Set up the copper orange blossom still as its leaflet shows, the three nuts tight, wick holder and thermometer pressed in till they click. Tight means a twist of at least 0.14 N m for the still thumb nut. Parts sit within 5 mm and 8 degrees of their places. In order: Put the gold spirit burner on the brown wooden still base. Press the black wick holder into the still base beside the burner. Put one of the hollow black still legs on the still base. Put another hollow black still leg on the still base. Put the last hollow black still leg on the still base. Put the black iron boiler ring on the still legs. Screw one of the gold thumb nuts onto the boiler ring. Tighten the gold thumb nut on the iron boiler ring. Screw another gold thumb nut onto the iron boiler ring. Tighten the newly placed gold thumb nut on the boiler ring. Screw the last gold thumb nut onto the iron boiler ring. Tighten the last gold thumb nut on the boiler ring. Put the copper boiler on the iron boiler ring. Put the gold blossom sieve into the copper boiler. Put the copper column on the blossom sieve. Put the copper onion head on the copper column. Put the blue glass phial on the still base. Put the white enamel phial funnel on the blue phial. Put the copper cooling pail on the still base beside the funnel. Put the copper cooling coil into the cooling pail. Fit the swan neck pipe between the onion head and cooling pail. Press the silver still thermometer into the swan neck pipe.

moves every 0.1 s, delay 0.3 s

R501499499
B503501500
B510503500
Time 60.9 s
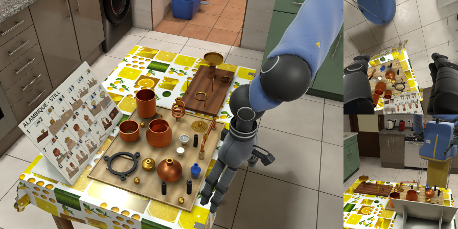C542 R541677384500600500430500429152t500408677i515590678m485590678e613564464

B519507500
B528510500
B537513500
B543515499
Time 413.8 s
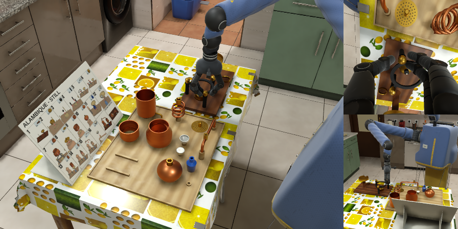C542 R541733548500600500401500517028t500474677i515525678m485524678e638612582

R500487498
R500482499
R500477499e504486496
R499474499e502476492
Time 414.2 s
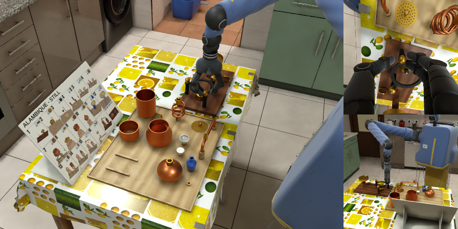C542 R541732548500600500401500517028t500474677i515524678m485524678e638611582

R499475499e501472489
R500479498e502480492
R500485498
R500491499
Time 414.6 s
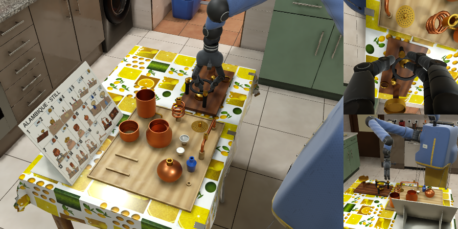C542 R541723548499600500401499517028t500474677i515524678m485524678e639604580

hold
R500498499
hold
hold
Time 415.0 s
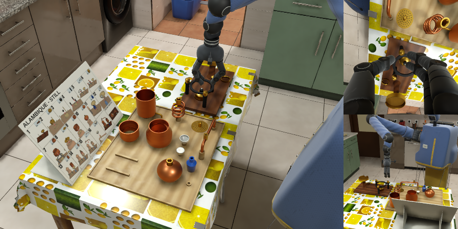C542 R541717548499600500401499517028t500474677i515524678m485524678e641597578

R499499497500499500500t500496500i500504500m500505500
R498499496500498500500t500487500i500513500m500513500
R495498494500496500500t500480500i500520500m500520500
R492497491500494500500t500476500i500525500m500525500
R489497488500492500500t500474500i500526500m500526500
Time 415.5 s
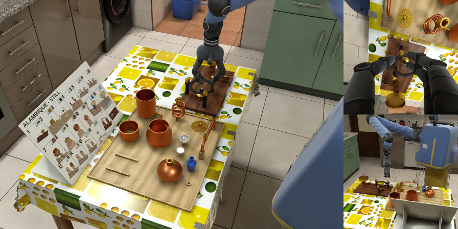C542 R541717548499600500401499516029t500473677i515525678m485525678e640597578

R487497485500489500500t500476500i500524500m500524500
R485497483501487500500i500516500e481495492
R483496481501486500500e478493491
R482495480500485500500e478495492
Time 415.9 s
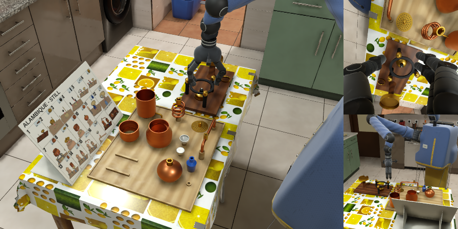C542 R537716545500600500400500507084t500446677i515552678m485552679e636597577

R481495480500484500500e478496491
R480496481500485500500e478498490
R480496482500485500500e479498491
R480496481500484500500e479497490
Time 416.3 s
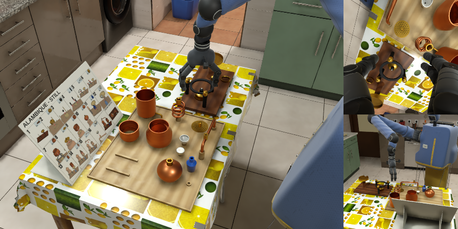C542 R530715537500600500401500486114t500431677i515568678m485567678e627593573

R480496479500484500500e478496489
R480496478500484501500e478497489
R479497478500485501500e477498489
R478500477500485500500e474500487
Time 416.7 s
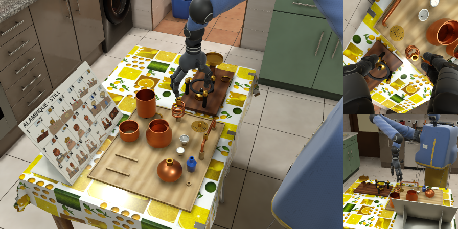C542 R521714529500600500407500462115t500430677i515568678m485567678e616591567

R477502477500485500500e473501485
R476503476500484500500e473501484
R475502475500484501500e473501484
R475502474500484501500e473502483
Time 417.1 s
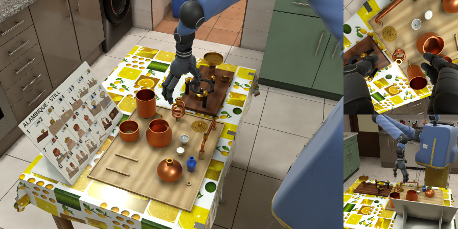C542 R512713520500600500419500441115t500430677i515568678m485567678e605589561

R475503474500485500500e472503482
R476504476500485500500e474503482
R479504478500486501500e477502484
R484507483500488501500
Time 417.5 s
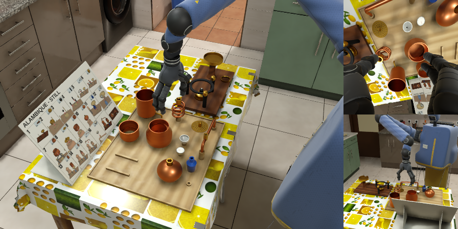C542 R502715511500600500434500425115t500430677i515568678m485567678e593589553

R488509488500491501500
R493513491500495500500
R496515494
R498517496
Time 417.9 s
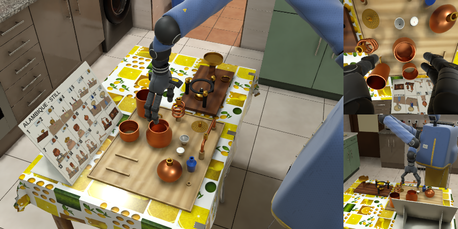C542 R491718501500600500454500411115t500430677i515568678m485567678e582589545

R499518497500500501500
R500514498
R500508499e497505500
R500503499
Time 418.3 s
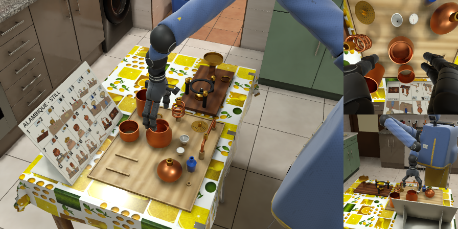C542 R489725498501600500458500409115t500430677i515568678m485567678e578594544

hold
hold
hold
hold
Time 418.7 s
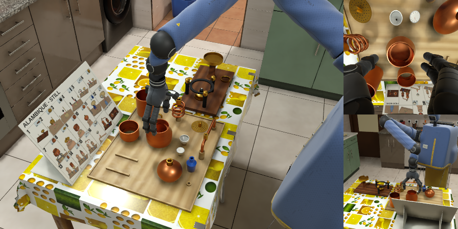C542 R489729498500600500458500409115t500430677i515568678m485567678e577596544

R500502499
R500505499
R501509499
R501511499
R501513499
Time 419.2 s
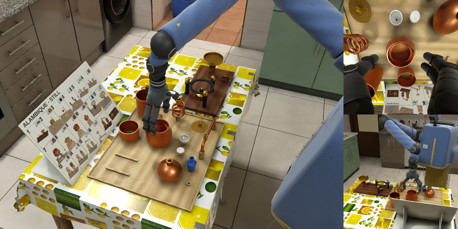C542 R489730498500600500458500409115t500430677i515568678m485567678e577596545

R500512499
R500509499
R500505499
R500502499
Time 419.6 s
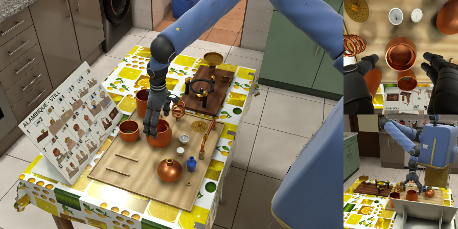C542 R489735498500600500458500409115t500430677i515568678m485567678e575600546

hold
hold
hold
Rt500507500i500496500m500496500
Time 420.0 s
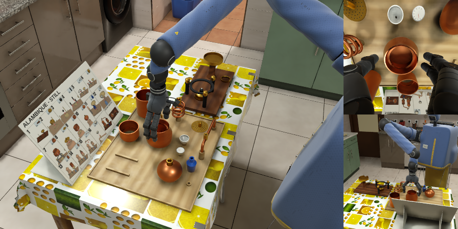C542 R489738498500600500458500409115t500430677i515568678m485567678e574602546

hold
Ri500496500m500496500
Rt500501500i500496500m500496500
Ri500496500m500496500
Rt500501500i500495500m500496500
Rt500503500i500495500m500495500
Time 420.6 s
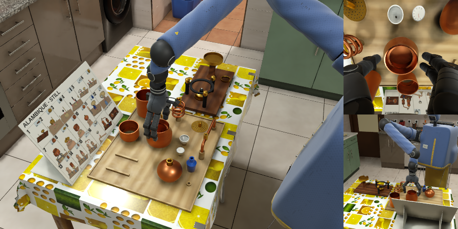C542 R489738498500600500458500409104t500437677i515564678m485563678e574602546

Rt500503500i500495500m500495500
Rt500503500i500495500m500495500
Rt500503500i500495500m500495500
Rt500503500i500495500m500495500
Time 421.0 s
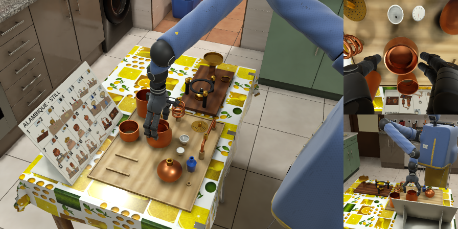C542 R489738498500600500458500409099t500438677i515559678m485559678e574602546

Rt500503500i500495500m500495500
Rt500503500i500495500m500495500
Rt500504500i500495500m500495500
Rt500504500i500500499m500495500
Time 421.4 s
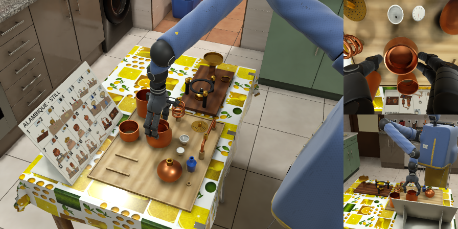C542 R489738498500600500458500409088t500442677i515552678m485552678e574602546

Rt500504500i500501500m500501500
Rt500504500
Ri500497500m500497499
Rt500510499i500490499m500490499
Rt500518497i500485498m500484498
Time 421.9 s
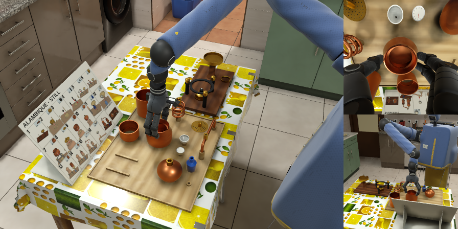C542 R489738498500600500458500409081t500446677i515550678m485549678e574602546

Rt500520497i500484498m500484498
Rt500522497i500483498m500482498
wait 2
R501495498
R500491498
R499484499
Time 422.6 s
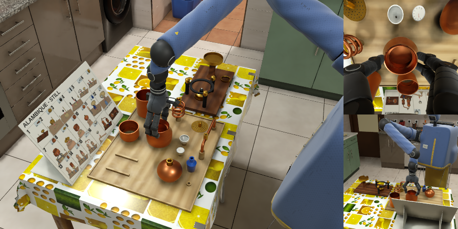C542 R489739498500600500458500409076t500449677i515548678m485547678e574602546

R499478499e504487497
R500471499e506483496
R500467499e507483496
R500464499e508482495
